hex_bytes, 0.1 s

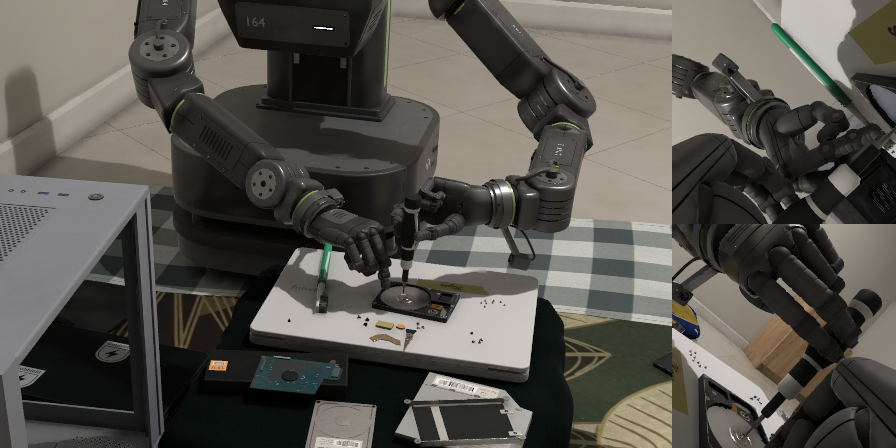R 76 639 1175, 43 81 -40, 59 -59 -55, 0, tips 18 37 67, 15 39 104, 5 36 62, -8 34 56, -19 32 50. L 107 560 1170, -64 0 -77, 77 -1 -64, 18, tips 15 -23 104, 20 -54 105, 5 -53 105, -9 -36 47, -18 -35 43. Camera 891, 1 43 90, 100 -2 0

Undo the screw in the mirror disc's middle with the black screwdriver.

800800800800800800FFF800800800800800800800800800800800800800800800800800800800800800F79800800800800800800800800800800800800800800800
